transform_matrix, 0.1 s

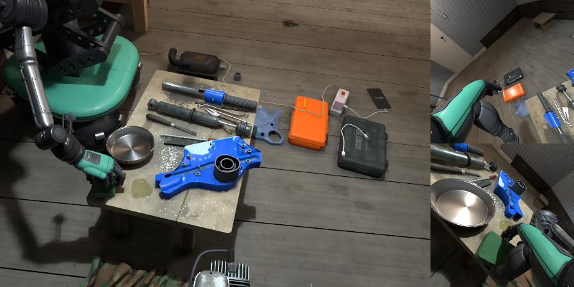R 287 -582 25, 0 0 -100, 99 11 0, 57, tips 15 10 125, 24 82 126, 6 82 126, -10 40 66, -21 39 60. L 592 -76 426, 0 0 -100, -100 0 0, 96, tips 15 12 123, 21 -106 124, 4 -106 125, -13 -107 122, -28 -104 102. Camera 590 -1219 929, 1 68 -74, 99 8 8
right matrix: -0.106 0.994 -0.001 0.287 0.994 0.106 0.001 -0.582 0.001 -0.001 -1.000 0.025; gripper: 0.057; thumb: 0.015 0.010 0.125; index: 0.024 0.082 0.126; middle: 0.006 0.082 0.126; ring: -0.010 0.040 0.066; little: -0.021 0.039 0.060
left matrix: 0.001 -1.000 -0.001 0.592 -1.000 -0.001 0.000 -0.076 0.000 0.001 -1.000 0.426; gripper: 0.096; thumb: 0.015 0.012 0.123; index: 0.021 -0.106 0.124; middle: 0.004 -0.106 0.125; ring: -0.013 -0.107 0.122; little: -0.028 -0.104 0.102

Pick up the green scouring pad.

right matrix: -0.105 0.994 -0.001 0.288 0.994 0.105 0.001 -0.583 0.001 -0.001 -1.000 0.032; gripper: 0.042; thumb: 0.015 0.013 0.125; index: 0.024 0.078 0.126; middle: 0.006 0.079 0.125; ring: -0.010 0.040 0.067
